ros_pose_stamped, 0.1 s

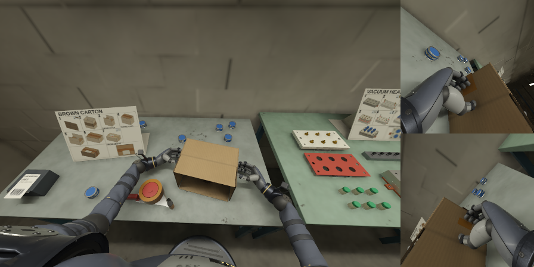R 486 -121 876, 10 99 0, 99 -10 -8, 40, tips 16 19 124, 21 74 125, 4 74 125, -12 75 122, -28 77 109. L 512 173 876, -9 -100 0, -99 9 9, 40, tips 15 -19 124, 21 -74 125, 4 -74 125, -13 -75 122, -28 -77 109. Base. Head 9 47. Camera 128 13 1495, 67 11 -73, 16 -99 0
right_pose: {position: {x: 0.4860, y: -0.1212, z: 0.8762}, orientation: {x: -0.543, y: -0.451, z: -0.506, w: 0.495}}
right_gripper: {position: 0.0399}
right_thumb: {thumb_x: 0.0156, thumb_y: 0.0194, thumb_z: 0.1239}
right_index: {index_x: 0.0212, index_y: 0.0745, index_z: 0.1253}
right_middle: {middle_x: 0.0043, middle_y: 0.0742, middle_z: 0.1251}
right_ring: {ring_x: -0.0125, ring_y: 0.0749, ring_z: 0.1218}
right_little: {little_x: -0.0278, little_y: 0.0768, little_z: 0.1092}
left_pose: {position: {x: 0.5122, y: 0.1735, z: 0.8759}, orientation: {x: 0.498, y: -0.502, z: 0.453, w: 0.542}}
left_gripper: {position: 0.0402}
left_thumb: {thumb_x: 0.0153, thumb_y: -0.0190, thumb_z: 0.1242}
left_index: {index_x: 0.0209, index_y: -0.0740, index_z: 0.1251}
left_middle: {middle_x: 0.0040, middle_y: -0.0744, middle_z: 0.1252}
left_ring: {ring_x: -0.0127, ring_y: -0.0749, ring_z: 0.1219}
left_little: {little_x: -0.0278, little_y: -0.0771, little_z: 0.1088}
base: {forward: 0.0000, left: 0.0000, turn_left: 0.000}
head: {pan: 0.158, tilt: 0.820}

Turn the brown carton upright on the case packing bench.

right_pose: {position: {x: 0.4849, y: -0.1153, z: 0.8752}, orientation: {x: -0.542, y: -0.452, z: -0.504, w: 0.498}}
right_gripper: {position: 0.0404}
right_thumb: {thumb_x: 0.0152, thumb_y: 0.0188, thumb_z: 0.1240}
right_index: {index_x: 0.0211, index_y: 0.0745, index_z: 0.1253}
right_middle: {middle_x: 0.0042, middle_y: 0.0741, middle_z: 0.1255}
right_ring: {ring_x: -0.0125, ring_y: 0.0756, ring_z: 0.1218}
right_little: {little_x: -0.0277, little_y: 0.0773, little_z: 0.1092}
left_pose: {position: {x: 0.5113, y: 0.1681, z: 0.8749}, orientation: {x: 0.498, y: -0.503, z: 0.451, w: 0.544}}
left_gripper: {position: 0.0403}
left_thumb: {thumb_x: 0.0146, thumb_y: -0.0192, thumb_z: 0.1242}
left_index: {index_x: 0.0208, index_y: -0.0744, index_z: 0.1252}
left_middle: {middle_x: 0.0040, middle_y: -0.0747, middle_z: 0.1254}
left_ring: {ring_x: -0.0127, ring_y: -0.0755, ring_z: 0.1218}
left_little: {little_x: -0.0278, little_y: -0.0769, little_z: 0.1088}
